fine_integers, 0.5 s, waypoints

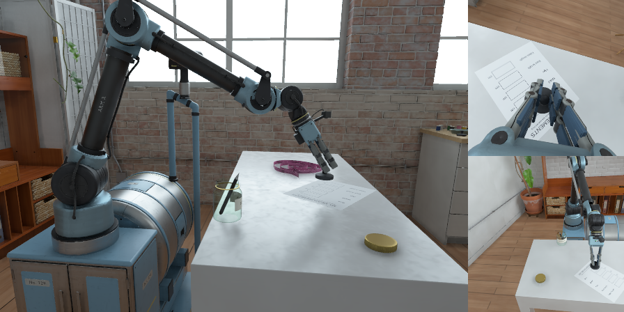R 105 783 113, -1 55 -84, 100 3 1, 19. Camera 1150 585 346, -97 -11 -20, -11 99 1
10511,78315,11277,-18631,-19269,-5652,1947

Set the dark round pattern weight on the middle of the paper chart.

5462,81248,5970,-18306,-19458,-5500,0
